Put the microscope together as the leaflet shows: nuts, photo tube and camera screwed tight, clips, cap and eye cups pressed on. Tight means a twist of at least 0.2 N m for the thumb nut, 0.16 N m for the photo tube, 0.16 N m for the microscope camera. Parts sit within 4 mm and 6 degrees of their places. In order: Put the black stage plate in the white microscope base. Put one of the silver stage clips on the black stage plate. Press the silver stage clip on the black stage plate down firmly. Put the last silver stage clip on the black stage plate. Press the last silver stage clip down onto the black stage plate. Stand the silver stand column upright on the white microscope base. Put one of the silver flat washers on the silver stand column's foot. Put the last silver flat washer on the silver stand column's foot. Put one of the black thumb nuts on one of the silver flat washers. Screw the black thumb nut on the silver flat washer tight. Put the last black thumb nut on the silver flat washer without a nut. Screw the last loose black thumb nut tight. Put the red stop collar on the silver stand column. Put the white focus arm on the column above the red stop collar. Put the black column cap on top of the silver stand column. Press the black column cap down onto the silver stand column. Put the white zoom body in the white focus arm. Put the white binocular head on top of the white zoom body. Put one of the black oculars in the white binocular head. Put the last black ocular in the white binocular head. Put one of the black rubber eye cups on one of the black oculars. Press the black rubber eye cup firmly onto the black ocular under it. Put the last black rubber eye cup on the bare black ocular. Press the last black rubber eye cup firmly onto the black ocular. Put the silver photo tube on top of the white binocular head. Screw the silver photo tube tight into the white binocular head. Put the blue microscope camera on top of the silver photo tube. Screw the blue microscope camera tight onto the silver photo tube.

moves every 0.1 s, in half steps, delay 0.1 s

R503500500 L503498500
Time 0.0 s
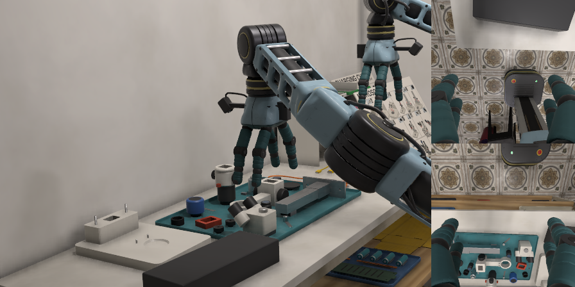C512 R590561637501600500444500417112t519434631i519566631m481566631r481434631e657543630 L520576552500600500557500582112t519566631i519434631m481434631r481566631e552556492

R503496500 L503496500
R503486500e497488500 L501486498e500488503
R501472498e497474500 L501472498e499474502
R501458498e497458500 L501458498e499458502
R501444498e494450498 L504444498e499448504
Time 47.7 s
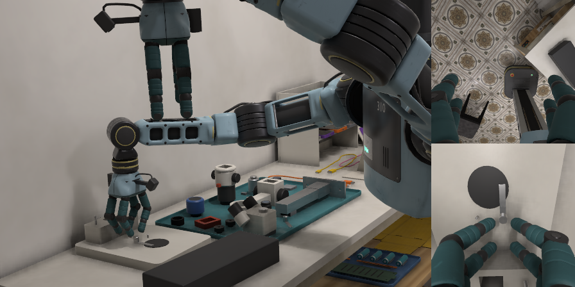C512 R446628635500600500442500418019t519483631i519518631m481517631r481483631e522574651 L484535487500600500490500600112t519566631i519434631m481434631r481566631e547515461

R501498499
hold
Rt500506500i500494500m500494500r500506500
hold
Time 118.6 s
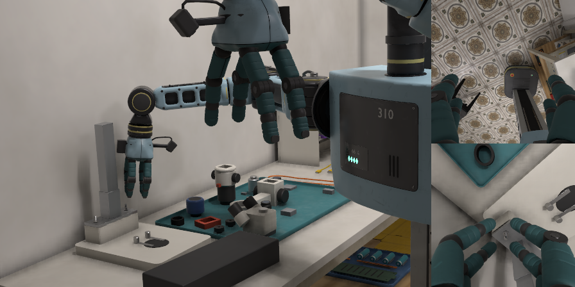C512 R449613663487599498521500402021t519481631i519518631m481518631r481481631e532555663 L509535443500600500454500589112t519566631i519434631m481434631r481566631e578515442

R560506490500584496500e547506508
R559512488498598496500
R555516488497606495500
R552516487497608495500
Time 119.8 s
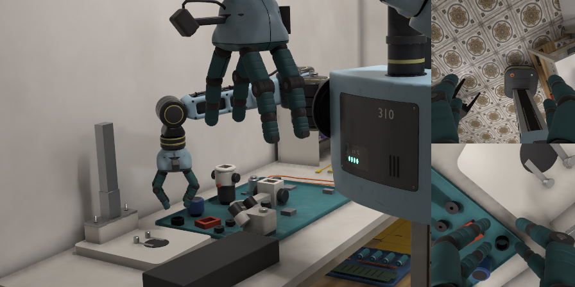C512 R472620659500600505400500496031t519476631i519524631m481524631r481476631e548556665 L509535443500600500454500589112t519566631i519434631m481434631r481566631e578515442

R547514492494610501500
R548516489495610503500
R550518488496608502500
R554522486497604504500e548506494
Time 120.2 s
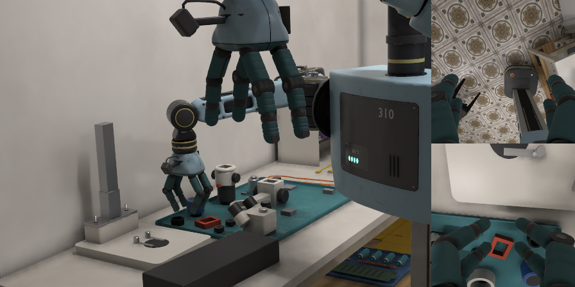C512 R480623657501600502417500556031t519476631i519524631m481524631r481476631e554556665 L509535443500600500454500589112t519566631i519434631m481434631r481566631e578515442

R556524487497596504500e554512491
R556528487497574504500
R547530487496548502500
R533524490
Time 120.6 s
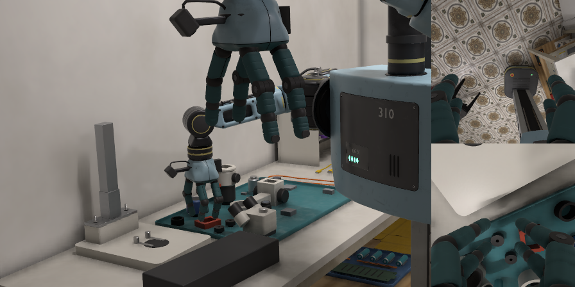C512 R489627655500600500456499590031t519476631i519524631m481524631r481476631e563558664 L510535443500600500454500589112t519566631i519434631m481434631r481566631e578515442

hold
R508504498500502500500
hold
hold
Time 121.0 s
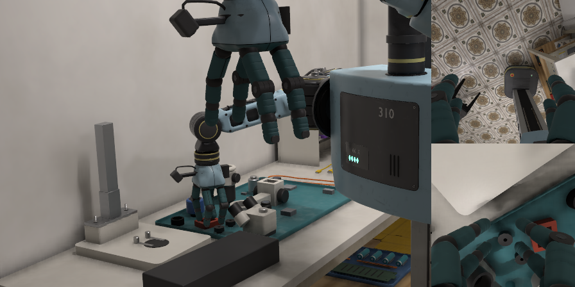C512 R492630654500600500462500592031t519476631i519524631m481524631r481476631e566558663 L509535443500600500454500589112t519566631i519434631m481434631r481566631e578515442

hold
R505514506500504500500
R507530510500506500500
R507538510500506500500
R505534506
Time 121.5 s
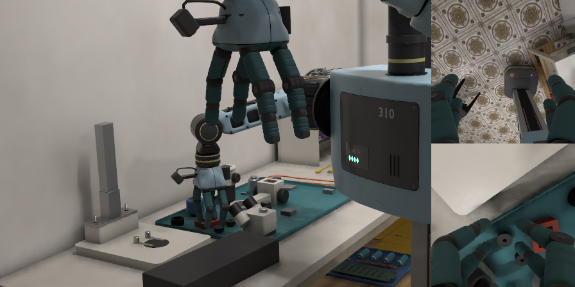C512 R492632655500600500464500593031t519476631i519524631m481524631r481476631e566558663 L510535443500600500454500589112t519566631i519434631m481434631r481566631e578515442

R504522503
hold
hold
hold
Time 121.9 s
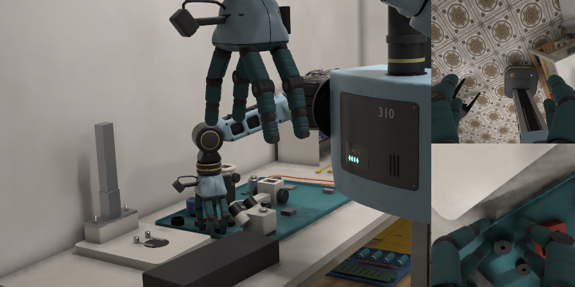C512 R493637656500600500465500594032t519476631i519524631m481524631r481476631e565558663 L509535443500600500454500589112t519566631i519434631m481434631r481566631e578515442

R500498500
R499498498t500500501
hold
hold
R500500500
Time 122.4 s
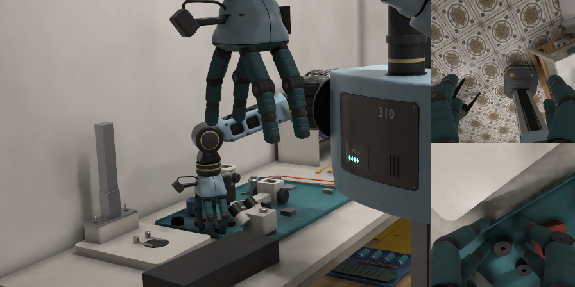C512 R492637656500600500465500594032t519476632i519524631m481524631r481476631e565558663 L509535443500600500454500589112t519566631i519434631m481434631r481566631e578515442

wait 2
R502498499
Rt500506500i500494500m500495500r500505500
hold
Rt500505499m500495500r500505500
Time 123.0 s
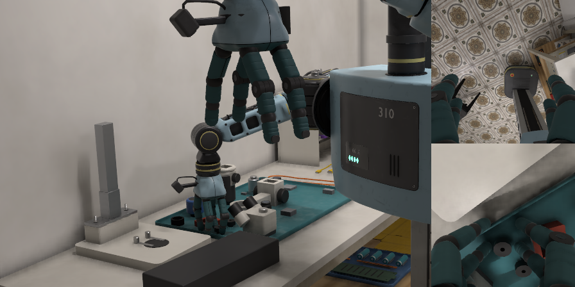C512 R492637656500600500465500594030t519477632i519523631m481523631r481477631e565558663 L509535443500600500454500589112t519566631i519434631m481434631r481566631e578515442

Ri500497499m500497499r500503499
Rt500506497i500493497m500493497r500507497
Rt500502500i500499500m500497500r500503500
Rt500502500
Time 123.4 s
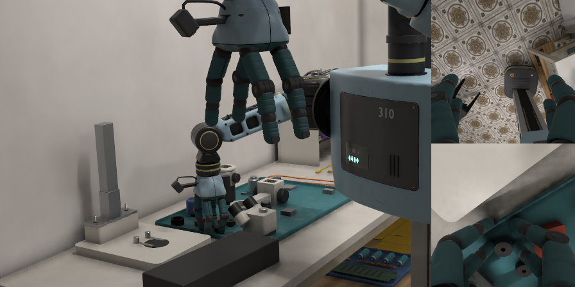C512 R492637656500600500465500594020t519481631i519517630m481519631r481481631e565558663 L509535443500600500454500589112t519566631i519434631m481434631r481566631e578515442

Rr500503500
Rm500497500r500504500
Ri500501500m500496499
R503496501r500504499
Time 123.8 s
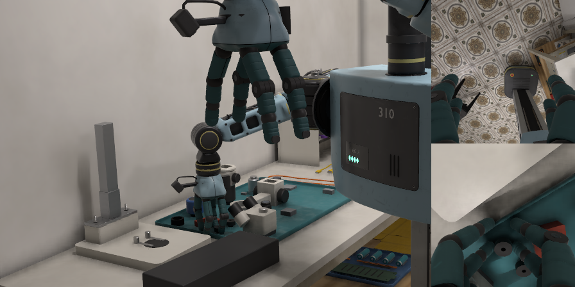C512 R492637656500600500465500594019t519482631i519517631m481519632r481481632e565558663 L510535443500600500454500589112t519566631i519434631m481434631r481566631e578515442

R503474501t499502500r500505499
R502454499m500495499e510500497
R502456499e510500497
Rr500505498e506500499
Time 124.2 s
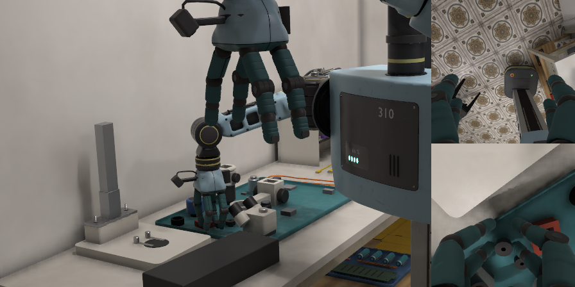C512 R492632656500600500465500594018t518483631i519518631m481519632r481481632e566558663 L509535443500600500454500589112t519566631i519434631m481434631r481566631e578515442

Rt501499500
Rm500494498r500506498
hold
Rr500506498
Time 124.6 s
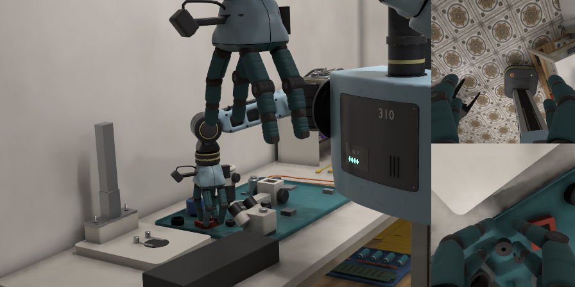C512 R492630656500600500465500594019t519483631i519518631m481519632r481481632e567558663 L509535443500600500454500589112t519566631i519434631m481434631r481566631e577515443

R494490492500498500500
R478474478500496500500m500493498
R456458457500486500500r500507498
R435448434500472500500m500493497
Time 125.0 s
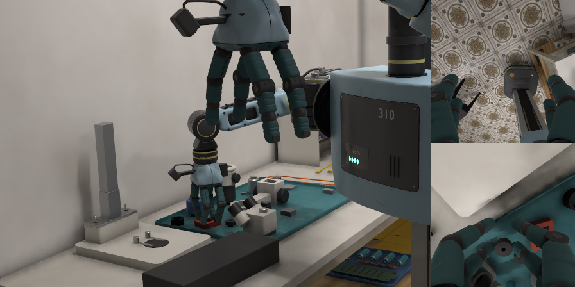C512 R490628654500600500463500593019t519482631i519518631m481519632r481481631e565558663 L510535443500600500454500589112t519566631i519434631m481434631r481566631e577515443

R418444416501456502500e403502511
R405442404501442502500m500492497e382506506
R396440400500432500500r500507497
R391440398498424501500r500508497
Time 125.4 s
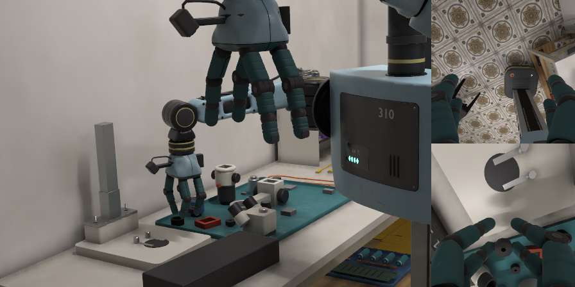C512 R476619640500600500441499581019t519482631i519518631m481519631r481481631e551558665 L509535443500600500454500589112t519566631i519434631m481434631r481566631e577515443

R383442404498420501500
R374444418499420503500
R370450442499424503500m500491498
R372460468499432503500
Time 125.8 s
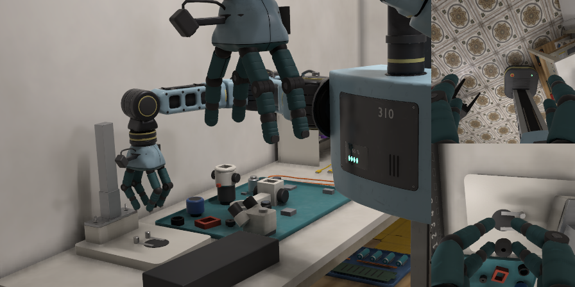C512 R455610625500600500411500546019t519482631i519518631m481519631r481481631e526556662 L509535443500600500454500589112t519566631i519434631m481434631r481566631e578515442

R380472498499440503500
R389484524501450502500m500491497r500509498
R403500544502458504500
R419520556502466504500
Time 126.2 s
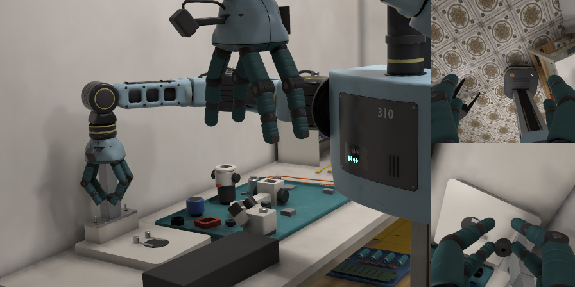C512 R435605625501600499401501514019t519482631i519518631m481518631r481481631e508554652 L509535443500600500454500589112t519566631i519434631m481434631r481566631e578515442

R445536559502476504500m500491497r500509497
R471546553r500510497
R493540539
R501524524
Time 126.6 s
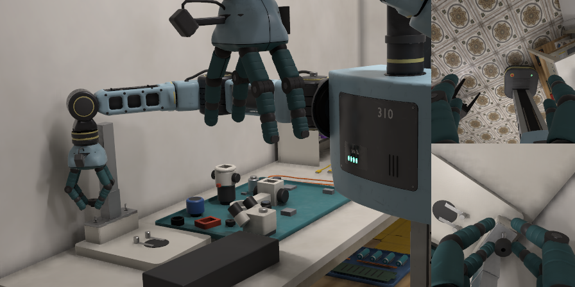C512 R425611633501600499400501500019t519482631i519518631m481518631r481481632e501554647 L509535443500600500454500589112t519566631i519434631m481434631r481566631e578515442

Rm500490497
Rr500510496
hold
Rr500511496
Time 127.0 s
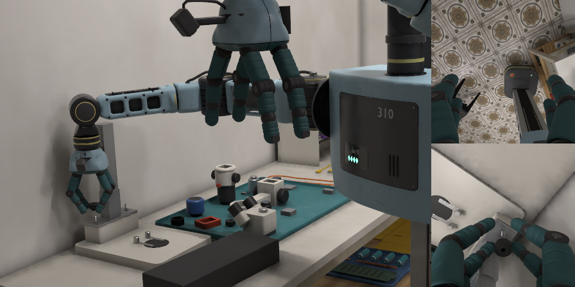C512 R425613635500600499400500500019t519482631i519518631m481518631r481482631e502555647 L509535443500600500454500589112t519566631i519434631m481434631r481566631e578515442

hold
R504500500
R505508497m500490496
R504516496500498500500
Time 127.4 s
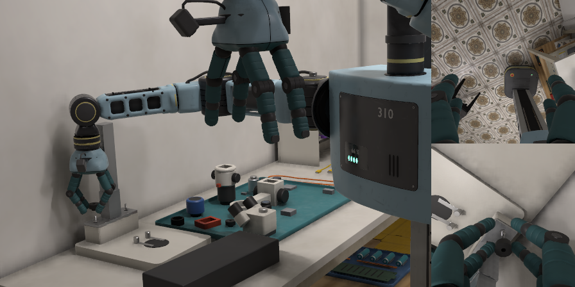C512 R425614635500600499400500500019t519482631i519518631m481518631r481482631e502555647 L509535443500600500454500589112t519566631i519434631m481434631r481566631e578515442

R504516496m500489496
Rr500511496
hold
hold
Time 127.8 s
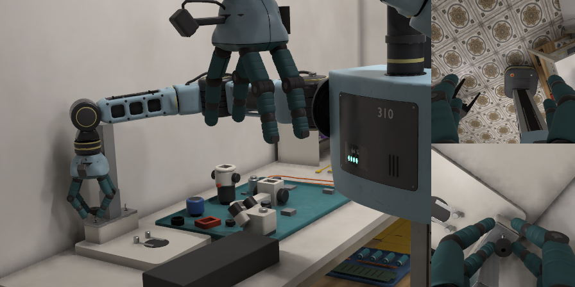C512 R426616635500600499400500500019t519482631i519518631m481518631r481482631e502555647 L509535443500600500454500589112t519566631i519434631m481434631r481566631e578515442

Rr500512496
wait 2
R502498499
R501502497m500488496
R501510497
R504512498
R504510498
